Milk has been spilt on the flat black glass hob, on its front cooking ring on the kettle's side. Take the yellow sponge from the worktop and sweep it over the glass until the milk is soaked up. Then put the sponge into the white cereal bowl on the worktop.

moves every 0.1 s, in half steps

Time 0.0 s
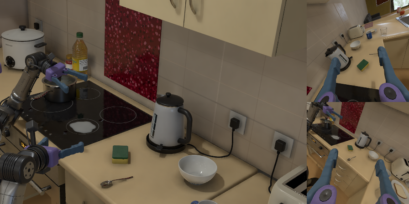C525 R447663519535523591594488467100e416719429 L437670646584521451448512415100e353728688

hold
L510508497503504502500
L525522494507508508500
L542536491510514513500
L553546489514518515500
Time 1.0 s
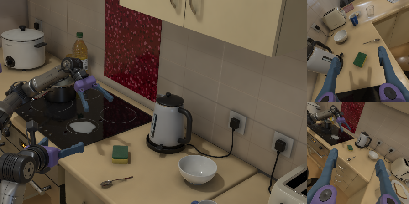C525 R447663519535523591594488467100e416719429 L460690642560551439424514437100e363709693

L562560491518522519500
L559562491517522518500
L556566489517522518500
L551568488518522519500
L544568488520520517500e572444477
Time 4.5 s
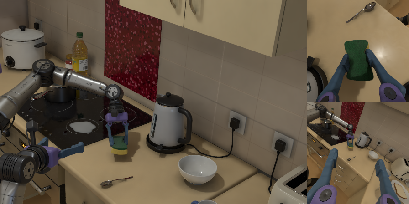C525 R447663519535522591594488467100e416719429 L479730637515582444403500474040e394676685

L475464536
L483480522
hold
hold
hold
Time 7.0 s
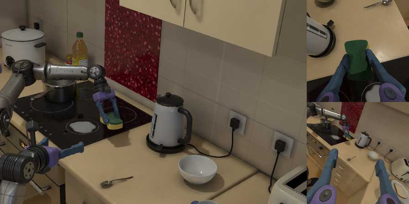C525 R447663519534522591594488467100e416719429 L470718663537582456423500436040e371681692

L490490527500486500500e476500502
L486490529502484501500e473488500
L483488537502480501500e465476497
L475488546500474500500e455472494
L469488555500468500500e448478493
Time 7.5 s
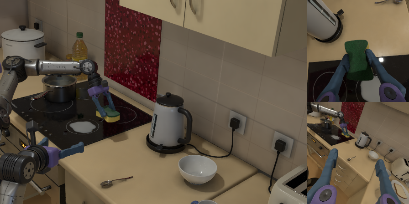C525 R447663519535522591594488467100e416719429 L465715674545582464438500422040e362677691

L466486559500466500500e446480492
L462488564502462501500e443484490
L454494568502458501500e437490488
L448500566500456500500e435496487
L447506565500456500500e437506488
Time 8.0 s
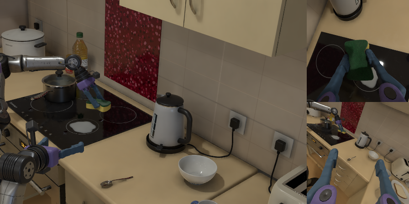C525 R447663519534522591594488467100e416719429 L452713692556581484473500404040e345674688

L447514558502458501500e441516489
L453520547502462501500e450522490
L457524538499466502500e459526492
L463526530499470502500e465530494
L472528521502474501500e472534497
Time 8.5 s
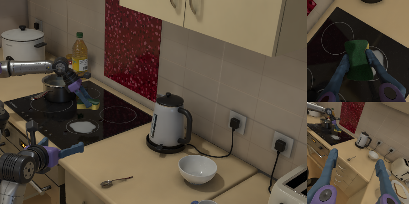C525 R447663519534523591594488467100e416719429 L440719703558582503506500400040e331680686

L476528515502478501500e480530497
L480528510500482500500e482528497
L485526506500484500500e490534500
L490522503500486500500e494528501
L493520500500488500500e493524500
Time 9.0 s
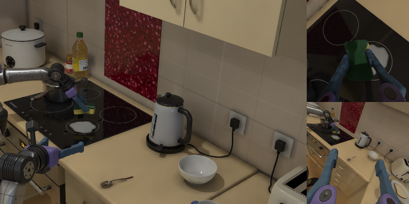C525 R447663519534523591594488467100e416719429 L436726705557581513522500402040e326689685

L494516498502490501500e497518500
L497512498500494503500e499514502
L498510499499496502500e502508501
Le500502500
hold
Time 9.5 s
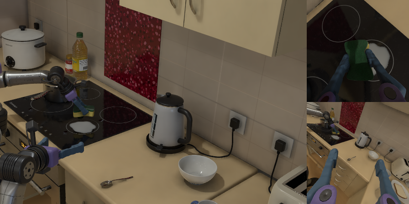C525 R447663519535523591594488467100e416719429 L435729705555582515527500404040e326692685

hold
hold
L499518502
L496538502
L494546501
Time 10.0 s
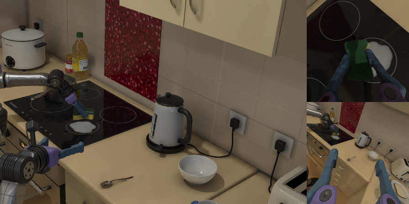C525 R447663519535523591594488467100e416719429 L435733705555582515527500404040e325692685

L491544498
L480536490e480506490
L471526479
L472512464
L478508449
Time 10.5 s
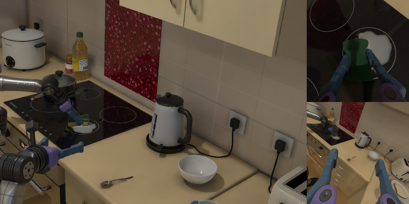C525 R447663519535522591594488467100e416719429 L430741700556582516527500404040e320692682

L493506440
L504504438e499500502
L518504439e516504512
L530504443e534502521
L542504454e547502527
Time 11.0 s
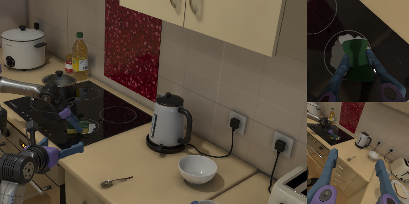C525 R447663519535522591594488467100e416719429 L433741683555582516527500404040e322692683

L551502471e555506531
L554502498
L550504523
L534504545
L517502558
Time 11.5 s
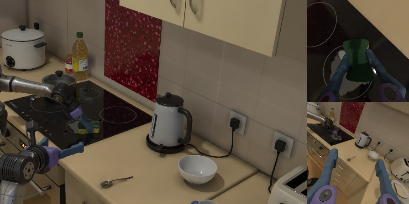C525 R447663519535522591594488467100e416719429 L444741688555582515526500404040e334693689

L501504563
L489504562
L476504559
L465504554e470504487
L454504538e456508482
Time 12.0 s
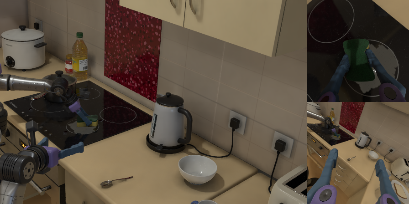C525 R447663519535522591594488467100e416719429 L440741701556582515526500404040e329692687

L447500521
L452484501
L463466490
L478456489
L489456492500500500500
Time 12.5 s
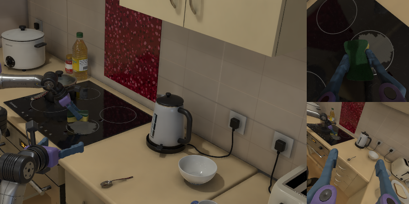C525 R447663519535522591594488467100e416719429 L429733702556582515526500404040e319692682

L497474498
L500492500
hold
hold
L507492480
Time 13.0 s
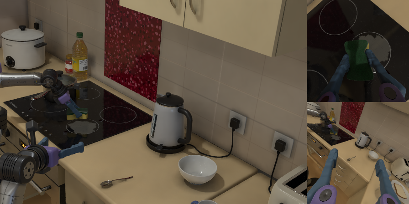C525 R447663519535523591594488467100e416719429 L429731701555582515527500404040e319691681

L515482456
L525478436e520500513
L533476425500502500500
L542474419500504500500
L548474416500504500500
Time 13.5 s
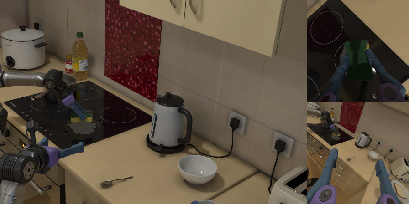C525 R447663519535523591594488467100e416719429 L438724682556582515525500403040e327690686

L552476414498504499500
L555478416500506497500
L558480421501508498500
L563482422500508497500
L566484422500508497500
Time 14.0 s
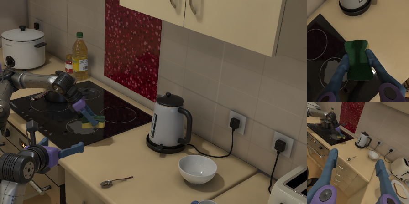C525 R447663519535523591594488467100e416719429 L452719661558581512520500402040e352692693

L566486425500508497500
L571488428500508497500
L573488429501508496500
L574490431501508496500e612518476
L576490432501508496500e604512470
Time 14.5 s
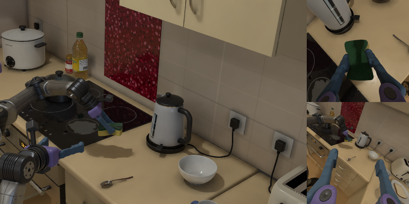C525 R447662519535523591594488467100e416719429 L474715639560579507512500401040e386699691

L577492433501508496500
L579492437501510496500
L581494441501510496500
L583496442501508496500
L585498443501508496500
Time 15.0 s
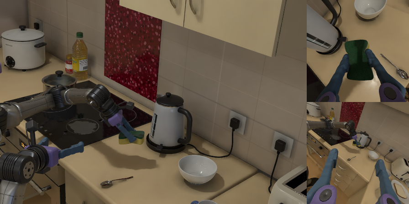C525 R447663519535523591594488467100e416719429 L497714622563578502503500400040e411701678

L587500447499508494500
L589500451498508496500
L589500454500506497500
L592502456501506496500
L591504461501506496500
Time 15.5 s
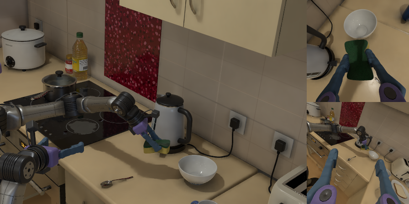C525 R447663519535523591594488467100e416719429 L522714609564576498497500400040e429702661

L591506468
L589506474500502497500
L580508480500502497500
L568506486500502497500
L556506492
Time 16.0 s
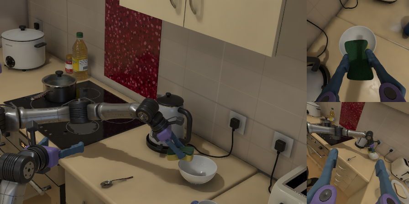C525 R447663519535523591594488467100e416719429 L543716602565576496495500400040e440699641

L544504495
L526502499
hold
hold
hold
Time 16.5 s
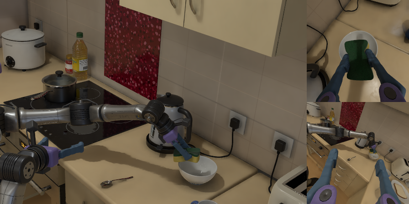C525 R447663519535523591594488467100e416719429 L548716601565576496495500400040e442697635

hold
hold
L523508502
L546518502
L547534497
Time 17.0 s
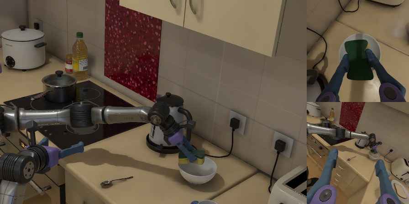C525 R447663519535523591594488467100e416719429 L554720602565576496495500400040e443696629

L538546499
L524552501
L512548501
L504540501
L503530500501500498530
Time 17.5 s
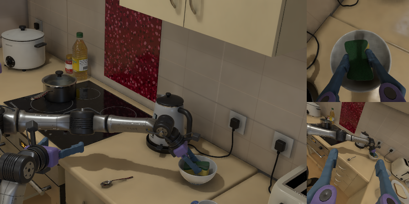C525 R447663519535523591594488467100e416719429 L559732602565576497495500400040e445699620

L501518498
L500510500
hold
hold
L500500500
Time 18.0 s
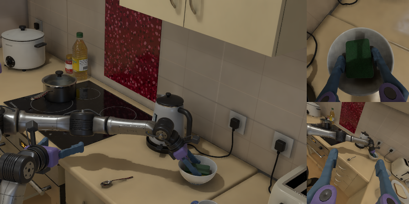C525 R447663519535523591594488467100e416719429 L559734602566575497495500400070e445701621

hold
hold
hold
L493482500
L483462500
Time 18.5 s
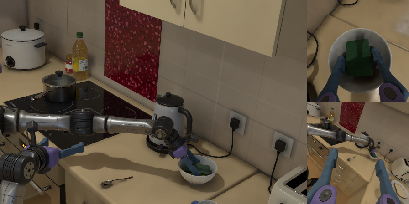C525 R447663519535523591594488467100e416719429 L558731602566575497495500400070e444701622

L470444503
L458434503499500502530
L448428503
L439426505499500504500
L438434503
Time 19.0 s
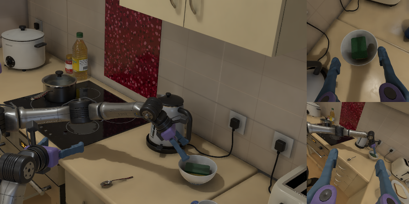C525 R447663519534522591594488467100e416719429 L546714602565576497495500400100e441697638

L443442503499500504500
L450452503
L459464502500500503500
L477480500
hold
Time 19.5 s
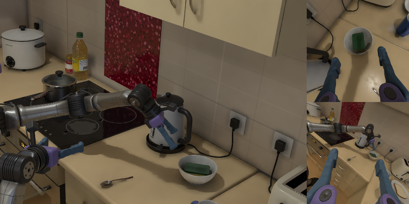C525 R447663519534522591594488467100e416719429 L534703603564577497495500400100e438693645

hold
hold
hold
hold
L500500500
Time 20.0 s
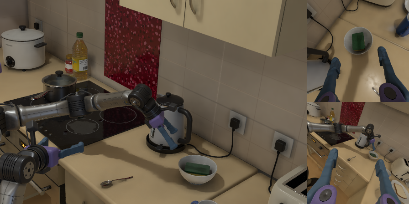C525 R447663519535523591594488467100e416719429 L534703603563577497495500400100e438693645

hold
hold
hold
hold
hold
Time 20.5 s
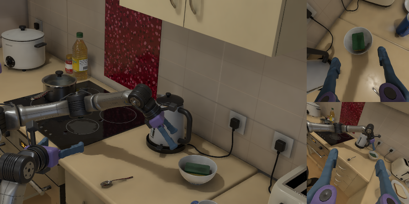C525 R447663519535523591594488467100e416719429 L534703603563577497495500400100e438693645

hold
hold
hold
hold
hold
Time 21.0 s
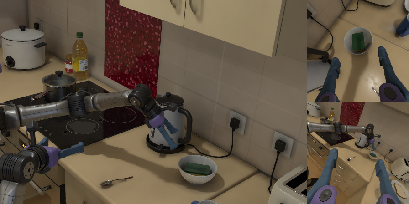C525 R447663519535523591594488467100e416719429 L534703603563577497495500400100e438693645

done
